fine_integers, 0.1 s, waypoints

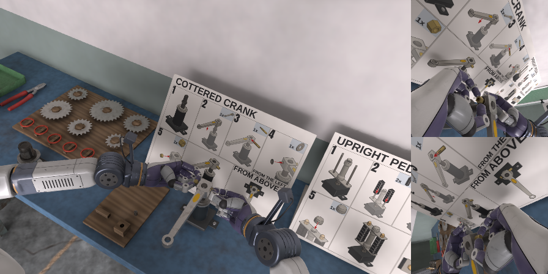R 565 -34 124, -2 100 0, 77 1 -64, 0, tips 17 35 106, 19 55 108, 6 45 62, -10 43 56, -22 42 51. L 564 -1 125, -3 -100 -1, -95 3 32, 8, tips 17 -30 106, 18 -60 108, 6 -45 63, -10 -42 56, -22 -42 51. Base. Camera 109 -196 775, 66 28 -70, 48 -87 10
56465,-3362,12420,-14538,-6952,-6656,0,1708,3528,10606,1861,5510,10825,607,4504,6226,-983,4265,5583,-2192,4175,5121,56436,-94,12502,13349,-9966,9388,754,1731,-3037,10613,1795,-6049,10824,623,-4534,6253,-1001,-4234,5601,-2162,-4155,5111,0,0,0

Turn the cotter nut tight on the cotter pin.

56402,-3392,12483,-14557,-6905,-6736,84,1796,4008,10348,1969,4925,10476,606,4467,6308,-1010,4128,5732,-2141,4132,5153,56426,-108,12512,15488,-3785,3243,730,1736,-3129,10598,1794,-6196,10735,623,-4343,7178,-994,-3965,6292,-2069,-3955,5756,-2,22,9
